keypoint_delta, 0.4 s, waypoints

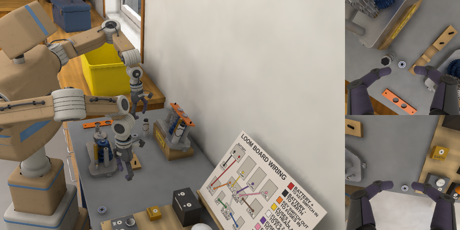R -131 864 974, 0 100 0, 52 0 -85, 36, tips 0 -27 130, 0 26 131. L -104 857 1406, 15 99 -7, -43 0 -90, 45, tips 0 31 130, 0 -30 130. Base. Camera 1865, 3 51 86, 100 -7 0

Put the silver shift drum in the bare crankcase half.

R501500501t500500500i500501500 L527531543502502499491501513i500500500 B500500500
